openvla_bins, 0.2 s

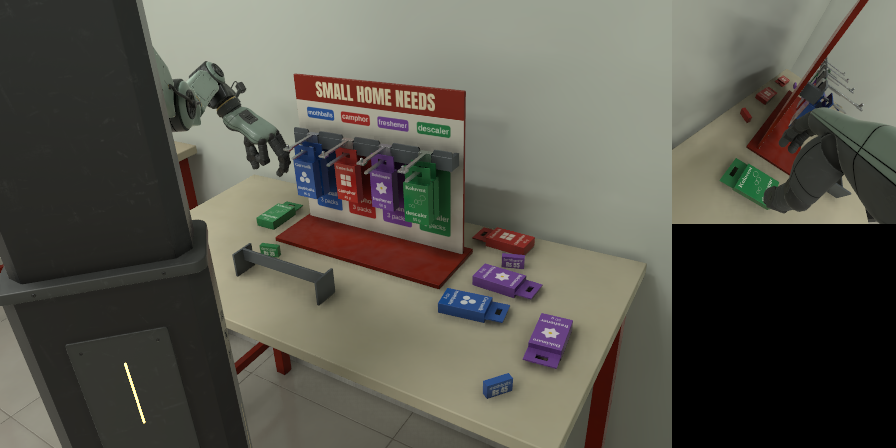R -175 -151 1592, 14 83 53, 83 20 -53, 70, tips 20 12 149, 31 100 150, 8 101 149, -13 48 79. Base. Camera 1522, -9 -88 -47

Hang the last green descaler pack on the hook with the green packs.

129 140 134 128 128 128 155 128 128 128 128 128 128 128 128 128 128 128 128 128 128 128
